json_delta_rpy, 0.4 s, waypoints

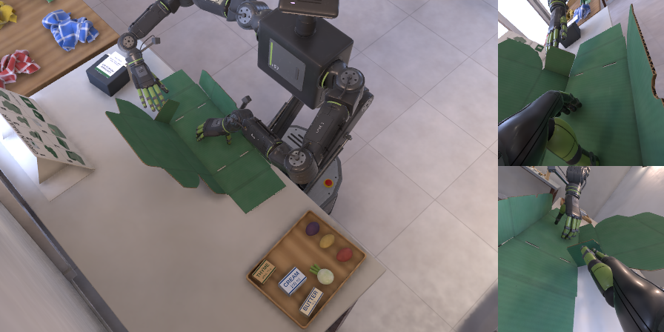R 402 -377 823, 0 26 -97, 31 92 24, 30, tips 55 104 74, 28 145 95, 4 153 102, -18 145 97, -40 123 85. L 353 -94 796, 2 -2 -100, -43 90 -3, 90, tips 14 7 124, 21 -98 125, 4 -99 125, -13 -99 121, -28 -98 106. Base. Camera 1056 772 2506, -36 -35 -87, -71 70 1

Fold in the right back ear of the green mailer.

{"right": {"position": {"x": 3.9, "y": 35.2, "z": -3.8}, "rotation": {"roll": 3.1, "pitch": -5.9, "yaw": -1.6}, "thumb": {"thumb_x": -0.7, "thumb_y": 0.4, "thumb_z": 0.1}, "index": {"index_x": -0.8, "index_y": 0.7, "index_z": -1.1}, "middle": {"middle_x": 0.6, "middle_y": -0.3, "middle_z": -0.5}, "ring": {"ring_x": 0.0, "ring_y": -0.2, "ring_z": 0.1}}, "left": {"position": {"x": -1.8, "y": 2.6, "z": -15.8}, "rotation": {"roll": -0.2, "pitch": 0.4, "yaw": 0.1}, "grip": 0.78, "thumb": {"thumb_x": 3.5, "thumb_y": -13.6, "thumb_z": 2.0}, "index": {"index_x": 0.0, "index_y": 0.1, "index_z": 0.0}, "middle": {"middle_x": 0.8, "middle_y": -2.3, "middle_z": 1.1}, "ring": {"ring_x": 0.0, "ring_y": 0.0, "ring_z": 0.4}, "little": {"little_x": -0.2, "little_y": -1.6, "little_z": -0.3}}, "base": {"forward": 0.0, "left": -0.2, "turn_left": 0.0}}
